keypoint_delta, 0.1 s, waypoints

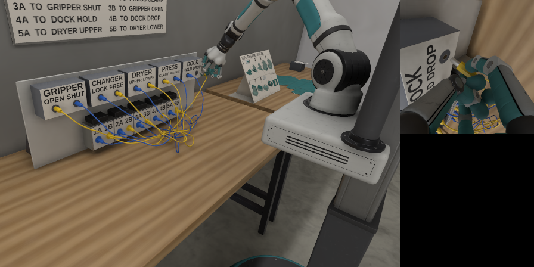R 52 360 1388, -45 86 23, 18 34 -92, 30, tips 0 29 98, 10 -5 145, 16 22 108, -11 7 145, 15 5 119. Base. Camera 593, 4 45 89, 100 -9 0

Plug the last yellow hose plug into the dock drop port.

R500501500503504485497494514t500499502i484508488m500500500r515488488l502500497 B500500500
